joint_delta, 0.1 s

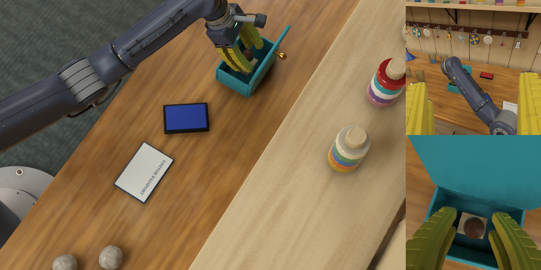R joints 54 -8 17 65 97 116 5, 786 -355 61, 23 -46 -86, -89 -45 0, 48. L joints 77 32 -52 142 69 -77 -98, 473 -35 430, 54 -82 -19, -82 -56 13, 110. Camera 213 -847 1460, 23 27 -93, 76 -65 0

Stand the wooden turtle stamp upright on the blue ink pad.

R500500500500500500500461
